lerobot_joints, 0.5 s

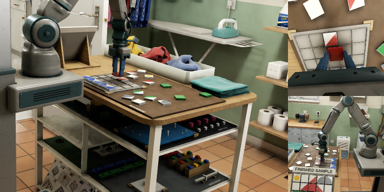R joints 15 33 19 122 -22 29 29, 484 5 65, 0 -1 -100, -15 -99 1, 41. Torso joints 529. Base. Camera -800 -1265 523, 72 62 -30, 67 -74 8
{"j1.pos": 14.8, "j2.pos": 32.9, "j3.pos": 18.8, "j4.pos": 121.5, "j5.pos": -22.2, "j6.pos": 28.7, "j7.pos": 29.4, "grip.pos": 37, "t1.pos": 528.7, "forward.pos": 0.0, "left.pos": 0.0, "turn_left.pos": 0.0}

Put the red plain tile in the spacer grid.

{"j1.pos": 11.8, "j2.pos": 34.7, "j3.pos": 17.4, "j4.pos": 122.5, "j5.pos": -23.7, "j6.pos": 26.0, "j7.pos": 31.2, "grip.pos": 33, "t1.pos": 528.7, "forward.pos": 0.0, "left.pos": 0.0, "turn_left.pos": 0.0}
